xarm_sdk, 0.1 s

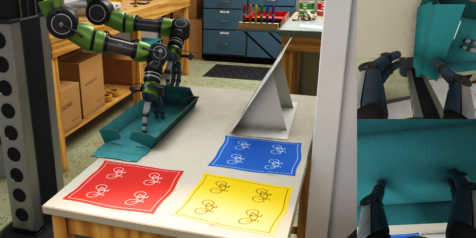R 476 -95 16, 0 0 -100, 0 100 0, 126, tips 0 -75 145, 12 74 146, -12 74 146. L 452 180 83, 0 -25 -97, 0 -97 25, 65, tips 0 42 146, 12 -40 146, -12 -40 147. Base. Camera 1119 -1645 621, -31 89 -34, 95 33 -1
right.set_servo_cartesian([476.4, -95.2, 16.0, 179.8, 0.1, -179.8])
right.set_gripper_position(850)
right.move_thumb(0.0, -75.0, 145.2)
right.move_index(11.5, 74.2, 146.1)
right.move_middle(-11.5, 74.3, 146.4)
left.set_servo_cartesian([451.7, 180.4, 83.1, 165.7, 0.3, 0.1])
left.set_gripper_position(435)
left.move_thumb(0.0, 41.9, 145.9)
left.move_index(11.5, -39.6, 146.5)
left.move_middle(-11.5, -39.9, 146.7)
base.move(0.0, 0.0, 0.0)

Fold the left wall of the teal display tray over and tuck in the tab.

right.set_servo_cartesian([475.0, -96.1, 10.5, 179.7, -0.2, -179.8])
right.set_gripper_position(788)
right.move_thumb(0.0, -70.8, 146.9)
right.move_index(11.5, 71.1, 148.0)
right.move_middle(-11.5, 71.1, 147.4)
left.set_servo_cartesian([452.4, 179.0, 81.1, 165.5, 0.2, 0.1])
left.set_gripper_position(452)
left.move_thumb(0.0, 43.7, 145.9)
left.move_index(11.5, -40.0, 146.5)
left.move_middle(-11.5, -40.6, 146.6)
base.move(-0.2, 0.0, 0.0)
